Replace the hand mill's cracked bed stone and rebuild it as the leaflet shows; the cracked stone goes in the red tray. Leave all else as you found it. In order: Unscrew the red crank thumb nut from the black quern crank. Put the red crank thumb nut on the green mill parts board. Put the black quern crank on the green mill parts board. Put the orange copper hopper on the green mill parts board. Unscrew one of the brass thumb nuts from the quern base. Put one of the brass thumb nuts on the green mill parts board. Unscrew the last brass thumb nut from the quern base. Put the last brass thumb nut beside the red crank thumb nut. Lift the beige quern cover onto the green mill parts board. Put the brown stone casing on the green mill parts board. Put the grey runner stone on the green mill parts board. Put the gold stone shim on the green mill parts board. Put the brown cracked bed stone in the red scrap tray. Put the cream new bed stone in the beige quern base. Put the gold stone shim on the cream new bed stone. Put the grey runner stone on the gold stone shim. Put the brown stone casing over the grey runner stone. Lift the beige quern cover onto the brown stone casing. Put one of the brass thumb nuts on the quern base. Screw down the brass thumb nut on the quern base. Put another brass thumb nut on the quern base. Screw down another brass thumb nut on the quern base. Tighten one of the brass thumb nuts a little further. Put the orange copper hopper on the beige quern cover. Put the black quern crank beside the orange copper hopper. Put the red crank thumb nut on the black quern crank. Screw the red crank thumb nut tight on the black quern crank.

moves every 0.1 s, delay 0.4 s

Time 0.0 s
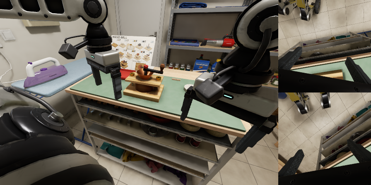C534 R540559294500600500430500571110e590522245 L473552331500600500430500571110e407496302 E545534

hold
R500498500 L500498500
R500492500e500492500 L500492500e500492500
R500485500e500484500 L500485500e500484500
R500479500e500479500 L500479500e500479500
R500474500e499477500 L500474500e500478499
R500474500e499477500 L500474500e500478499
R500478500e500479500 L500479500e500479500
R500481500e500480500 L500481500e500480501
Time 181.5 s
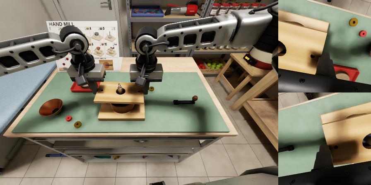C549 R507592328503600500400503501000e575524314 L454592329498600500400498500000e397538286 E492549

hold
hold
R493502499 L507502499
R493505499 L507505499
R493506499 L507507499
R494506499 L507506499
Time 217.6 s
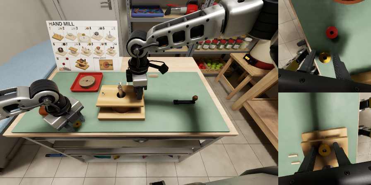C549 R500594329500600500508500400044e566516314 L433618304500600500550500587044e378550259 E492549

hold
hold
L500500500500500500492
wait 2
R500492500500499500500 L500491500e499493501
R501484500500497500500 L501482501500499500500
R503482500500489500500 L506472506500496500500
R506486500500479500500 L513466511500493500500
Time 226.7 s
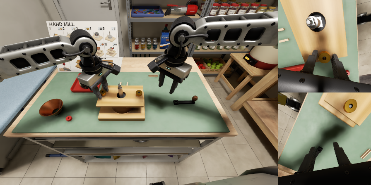C549 R528586329500600500430500571044e595522304 L461594329500600500477500403036e401539289 E492549

L500500500500441500500
L500500500500441500500
L500500499500440500500
L500500500500440501500
L500500500500440501500
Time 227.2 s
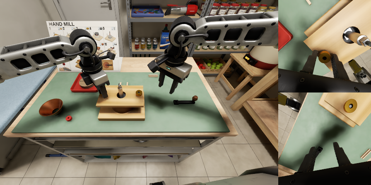C549 R528586329500600500430500571044e595522304 L461593329500600500577500437036e401540289 E492549

L500500500500441500500
L500500500500441500500
L500500500500440500500
L500501500500440500500
L500500500500440500500
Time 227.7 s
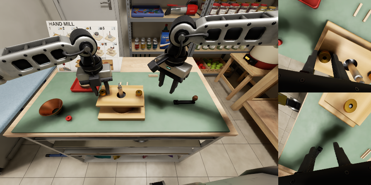C549 R528586329500600500430500571044e595522304 L461593329500600500591500542036e401542289 E492549

L500500500500440500500e500500500
L500500500500449500484
L500500500500490500500
L500500500500535500500
L500500500500556500500
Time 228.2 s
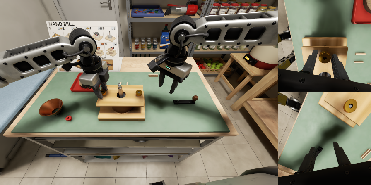C549 R528586329500600500430500571044e595522304 L461593329500600500513500599036e401544289 E492549

L500500500500560500491
L500500500500560500500
L500500500500560500500
L500500500500560500500
L500500500500560500500
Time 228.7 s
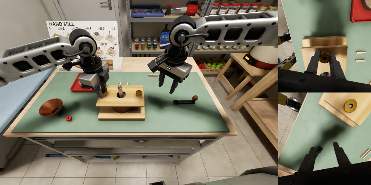C549 R528586329500600500430500571044e595522304 L461593329500600500549500587025e401543289 E492549

L500500500500560500500
L500500500500560500500
L500500500500560500500
L500500500500560500500
L500500500500560500500
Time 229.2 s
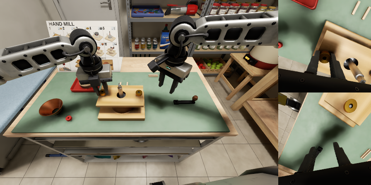C549 R528586329500600500430500571044e595522304 L461594329500600500600500504025e401542289 E492549

L500500500500559500500
L500500500500559500500e499494500
L500500500500560500500
L500500500500560500500
L500500500500560500500
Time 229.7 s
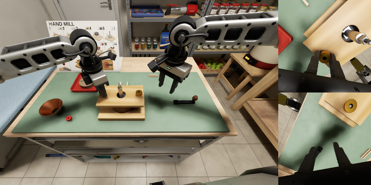C549 R528586329500600500430500571044e595522304 L461594329500600500547500412025e401540289 E492549

L500500500500560500500
L500500500500560500500
L500500500500560500500
L500500500500560500500
L500500500500560500500
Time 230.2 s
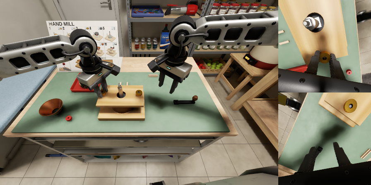C549 R528586329500600500430500571044e595522304 L461594329500600500433500426025e401538289 E492549

L500500500500560500500
L500500500500560500500
L500500500500556500500
L500500500500535500500
L500500500500513500500
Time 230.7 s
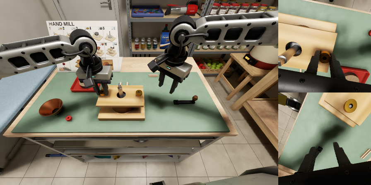C549 R528586329500600500430500571044e595522304 L461594329500600500404500528025e401538289 E492549

hold
hold
L500500500500475500514
L500500500500450500511e500499500
L500500500500441500500
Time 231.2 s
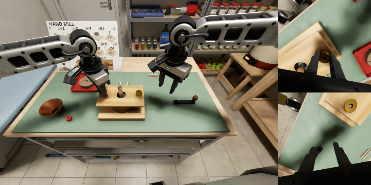C549 R528586329500600500430500571044e595522304 L461594329500600500432500574025e400537289 E492549

L500500500500440500500
L500500500500440500500
L500500500500440500500
L500501500500440500500
L500500500500440500500e501499501
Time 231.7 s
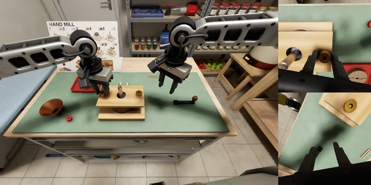C549 R528587329500600500430500571044e595522304 L461594329500600500401500513036e401538289 E492549

L500500500500440500500
L500500500500440500500
L500500500500441500500
L500500500500441500500
L500500500500440500500
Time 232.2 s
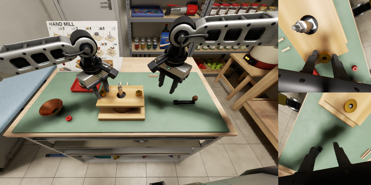C549 R528586329500600500430500571044e595522304 L461594329500600500455500411036e401538289 E492549

L500500500500440500500
L500500500500440500500
L500500500500440500500
L500500500500440500500
L500500500500440501500
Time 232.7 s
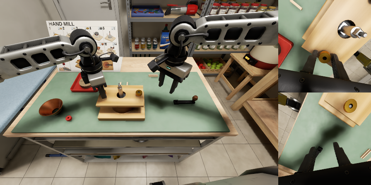C549 R528586329500600500430500571044e595522304 L461594329500600500561500421036e401540289 E492549

L500500500500440501500
L500500500501441500500e500500500
L500500500500441500500
L500500500500440500500
L500500500500440500500
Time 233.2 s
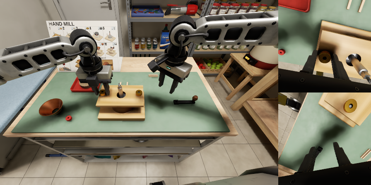C549 R528586329500600500430500571044e595522304 L461594329500600500598500521036e401542289 E492549

L500500499500440500500
L500500500500440500500
L500500500500449500484
L500500500500490500500
L500500500500534500500
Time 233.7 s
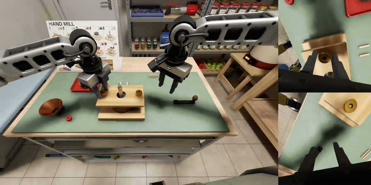C549 R528586329500600500430500571044e595522304 L461594329500600500524500597036e401543289 E492549

L500500500500556500500
L500500500500560500491
L500500500500560500500e500493501
L500500500500560500500
L500500500500560500500
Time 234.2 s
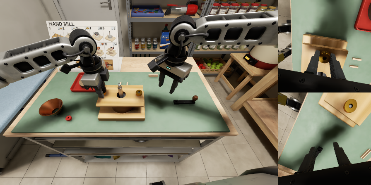C549 R528586329500600500430500571044e595522304 L461594329500600500529500596025e401544289 E492549

L500500499500560500500
L500500499500560500500
L500500499500560500500
L500500499500560500500
L500500499500560500500
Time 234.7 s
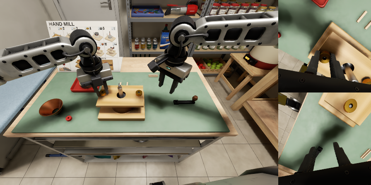C549 R528586329500600500430500571044e595522304 L461594329500600500599500516025e401541289 E492549

L500500500500560500500
L500500500500560500500
L500500500500559500500
L500500500500559500500
L500500500500560500500
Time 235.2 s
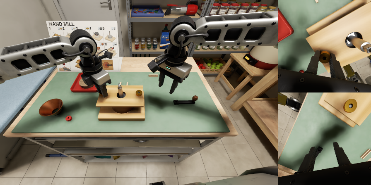C549 R528586329500600500430500571044e595522304 L461594329500600500557500418025e401540289 E492549

L500500500500560500500
L500500500500560500500e499493500
L500500500500560500500
L500500500500560500500
L500500500500560500500
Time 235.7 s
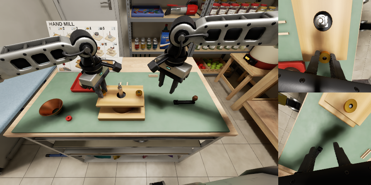C549 R528586329500600500430500571044e595522304 L461594329500600500451500413025e401539289 E492549

L500500500500560500500
L500500500500560500500
L500500500500560500500
L500500500500556500500
L500500500500535500500
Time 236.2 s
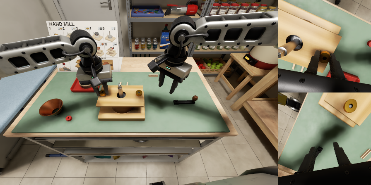C549 R528586329500600500430500571044e595522304 L461594329500600500400500506025e401537289 E492549

hold
L500500500500502500500
hold
hold
L500500500500475500514
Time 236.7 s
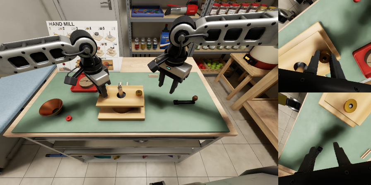C549 R528586329500600500430500571044e595522304 L461594329500600500432500573025e401537289 E492549

L500500500500450500511
L500500500500441500500
L500500500500440500500
L500500500500440500500
L500501500500440500500e500500500
L500501500500440500500
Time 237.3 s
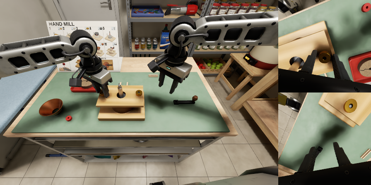C549 R528586329500600500430500571044e595522304 L461594329500600500406500534036e401538289 E492549

L500500500500440500500
L500500500500440500500
L500500500500440500500
L500500500500441500500
L500500500500441500500
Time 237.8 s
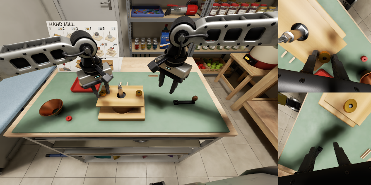C549 R528586329500600500430500571044e595522304 L461595329500600500428500430036e401539289 E492549

L500500500500440500500e501499501
L500500500500440500500
L500500500500440500500
L500500500500440500500
L500500500500440500500
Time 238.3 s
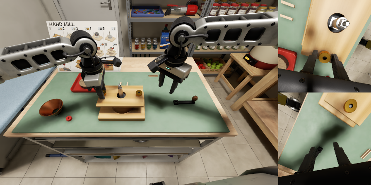C549 R528586329500600500430500571044e595522304 L461594329500600500531500405036e401540289 E492549

L500500500500440501500
L500500500500440501500
L500500500500440500500
L500500500500441500500
L500500500500441500500
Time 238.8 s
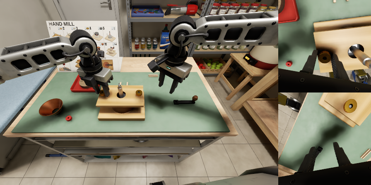C549 R528586329500600500430500571044e595522304 L461594329500600500599500487036e401541289 E492549

L500500500500440500500
L500500500500440500500
L500500500500440500500e500500500
L500500500500448500484
L500500500500490501500
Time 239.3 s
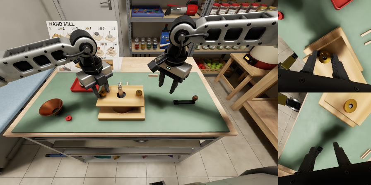C549 R528586329500600500430500571044e595522304 L461594329500600500555500584036e401543289 E492549

L500500500500535500500
L500500500500556500500
L500500500500560500500
L500500500500560500491
L500500500500560500500
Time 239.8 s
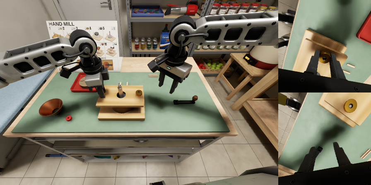C549 R528586329500600500430500571044e595522304 L461594329500600500496500600026e401543289 E492549

L500500499500560500500
L500500499500560500500
L500500499500560500500
L500500499500560500500
R500500500 L500500499500560500500
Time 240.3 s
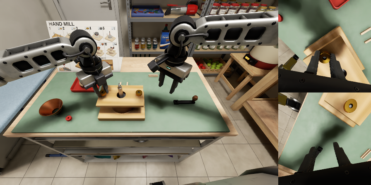C549 R528586329500600500430500571044e595522304 L461594329500600500588500548025e401542289 E492549

L500500499500560500500
L500500499500560500500
L500500499500560500500
L500500500500560500500e499494500
L500500500500560500500
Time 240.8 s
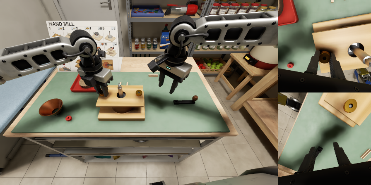C549 R528586329500600500430500571044e595522304 L461594329500600500581500441025e401541289 E492549

L499500500500560500500
L499500500500560500500
L500500500500560500500
L500500500500560500500
L500500500500560500500
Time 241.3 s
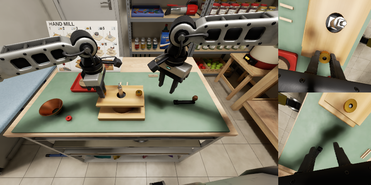C549 R528586329500600500430500571044e595522304 L461594329500600500494500400025e401539289 E492549

L500500500500560500500
L500500500500560500500
L500500500500560500500
L500500500500559500500
L500500500500555500500
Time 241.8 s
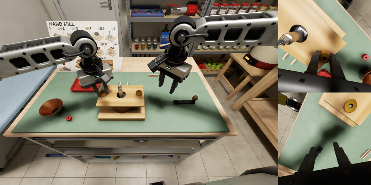C549 R528586329500600500430500571044e595522304 L461594329500600500404500473025e401538289 E492549

L500500500500535500500
L500500500500513500500
hold
hold
L500500500500477500515
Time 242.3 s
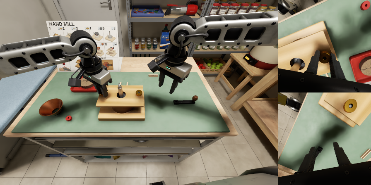C549 R528586329500600500430500571044e595522304 L461594329500600500428500570025e401538289 E492549

L500500500500454500511e500499500
L500500500500446500500
L500500500500445500500
L500501500500445500500
L500500500500445500500
